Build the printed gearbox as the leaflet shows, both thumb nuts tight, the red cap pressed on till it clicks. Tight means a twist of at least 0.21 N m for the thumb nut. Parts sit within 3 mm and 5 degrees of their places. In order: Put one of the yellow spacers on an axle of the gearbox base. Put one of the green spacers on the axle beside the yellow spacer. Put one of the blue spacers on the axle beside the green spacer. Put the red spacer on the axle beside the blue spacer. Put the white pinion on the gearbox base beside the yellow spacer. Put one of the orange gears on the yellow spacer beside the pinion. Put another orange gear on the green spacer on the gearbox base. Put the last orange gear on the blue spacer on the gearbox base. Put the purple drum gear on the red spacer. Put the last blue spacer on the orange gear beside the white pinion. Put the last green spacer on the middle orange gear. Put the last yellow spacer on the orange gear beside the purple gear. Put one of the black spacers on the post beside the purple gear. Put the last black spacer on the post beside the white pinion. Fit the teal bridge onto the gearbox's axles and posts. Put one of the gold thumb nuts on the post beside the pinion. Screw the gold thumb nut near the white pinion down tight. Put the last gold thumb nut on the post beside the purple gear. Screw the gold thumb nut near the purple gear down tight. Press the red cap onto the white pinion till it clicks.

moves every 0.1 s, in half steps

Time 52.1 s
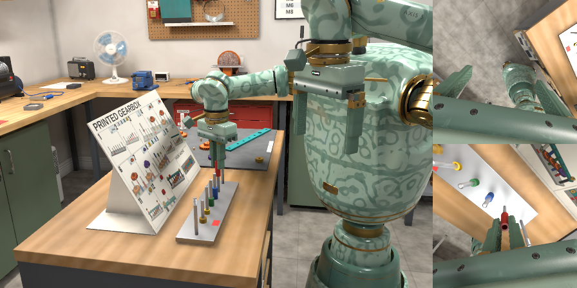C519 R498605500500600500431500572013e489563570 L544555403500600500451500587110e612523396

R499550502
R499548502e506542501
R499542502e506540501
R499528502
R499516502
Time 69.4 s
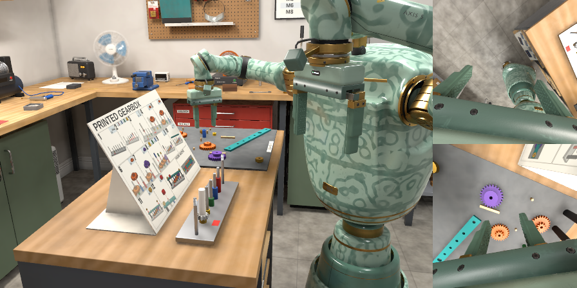C519 R486596579500600499408499462050e524553638 L544555403500600500451500587110e612523396

R499510606
R501528603
R500552587e564494526
R500572559
R500576534
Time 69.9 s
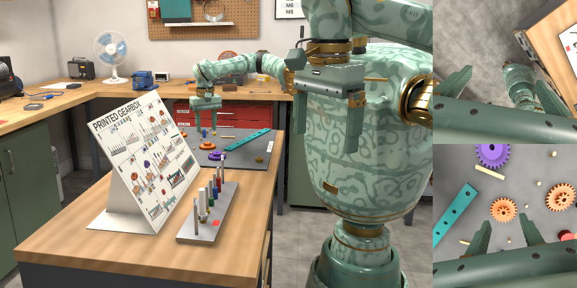C519 R486606600500600499407500462050e542549646 L544555403500600500451500587110e612523396

R500560513
R501536503
R501514498
hold
hold
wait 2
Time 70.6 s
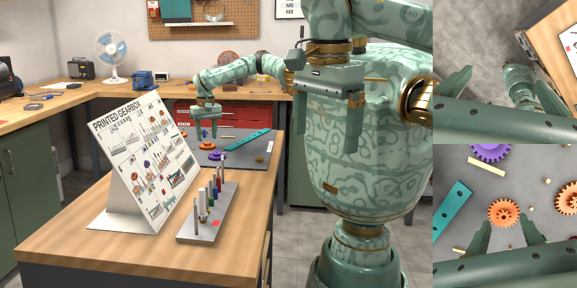C519 R486615602500600500407500462050e542549646 L544555403500600500451500587110e612523396

hold
R501500498
hold
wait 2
R500502500500506500500
R503506499501510498500
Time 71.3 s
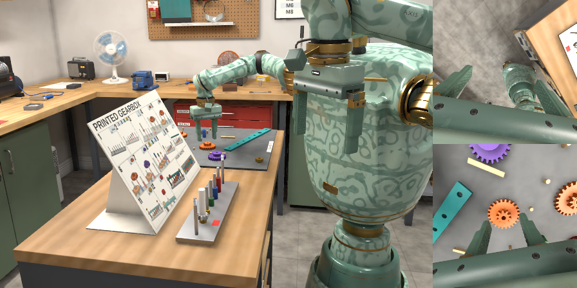C519 R486616602500600500407500464050e542549646 L544555403500600500451500587110e612523396

R503510499501514498500
R503512499500514500500
R502514501500510500500
R502516501
R502514501
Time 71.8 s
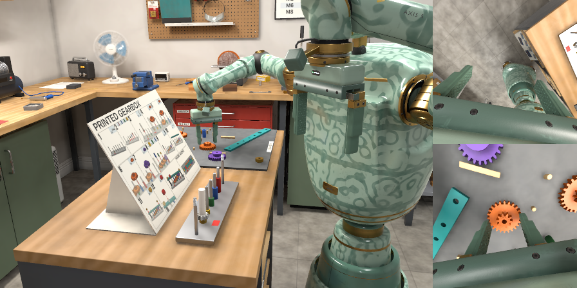C519 R486619602501600500404501473050e541549646 L544555403500600500451500587110e612523396

R500508500
R500502500
hold
R502500501500500500460
R502500501500500500460
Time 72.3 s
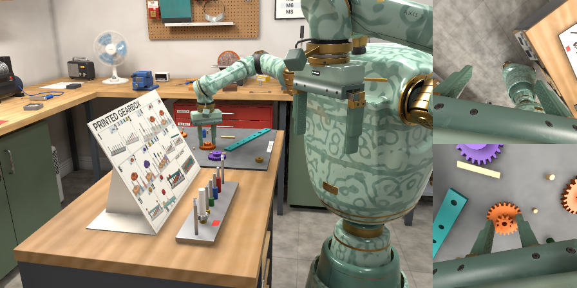C519 R486621602501600500404501473027e541549646 L544555403500600500451500587110e612523396

R500500500500500500462
hold
R500498500
R501490498
R503480499
R502470501
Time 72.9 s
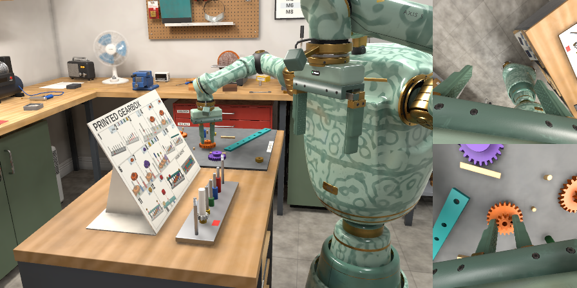C519 R486619602501600500404501472027e541549646 L544555403500600500451500587110e612523396

R500464500
R500476500
R500492500
hold
hold
R501474498
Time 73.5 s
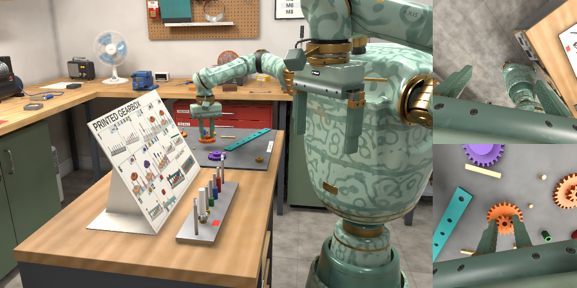C519 R486614601501600500404501473027e542548646 L544555403500600500451500587110e612523396

R502446492e504504502
R503426474
R503416454500498500500
R503430428
R502452412500498500500
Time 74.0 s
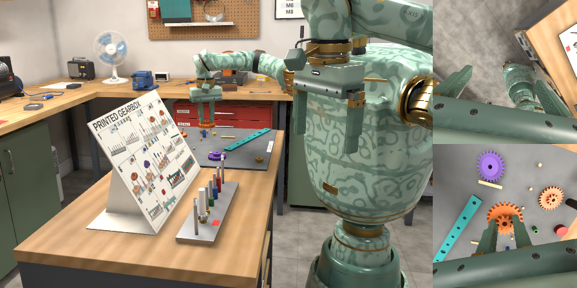C519 R487596592500600500404500472027e536549644 L544555403500600500451500587110e612523396

R503474399498496499500
R504488393498496499500
R504494393500496500500
R506496394500496500500
R507496392
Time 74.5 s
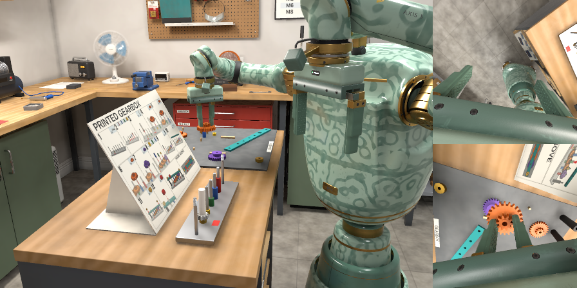C519 R488592564500600500405500469027e512557628 L544555403500600500451500587110e612523396

R505498391498496499500e424512413
R502498392
R500498391499496502500
R502498392
R503498394497496501500
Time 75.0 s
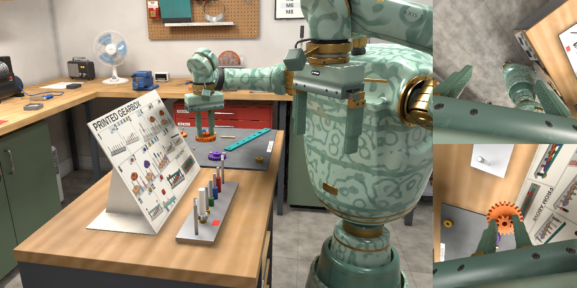C519 R488592534500600501406501466027e494559602 L544555403500600500451500587110e612523396

R503498394497496501500
R503498394
R506500394497498501500
R507500392497496501500
R506502394497496501500
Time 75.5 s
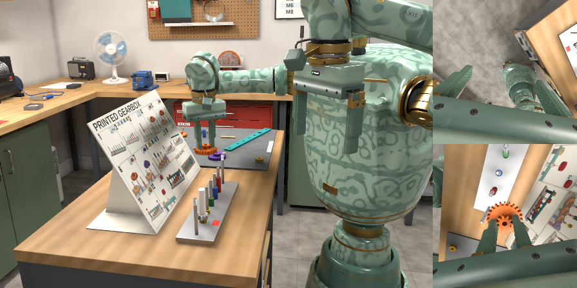C519 R490592505500600501407501463027e488557574 L544555403500600500451500587110e612523396

R505502395497496501500
R503502394497496501500
R505504395
R504512402497498501500
R502522412496496503500
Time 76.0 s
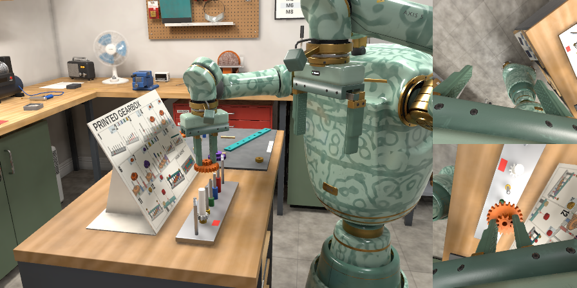C519 R491593476501600501408501460027e493557546 L544555403500600500451500587110e612523396

R501528444
R498528474e513530475
R497518494
R499508502500500500500
hold
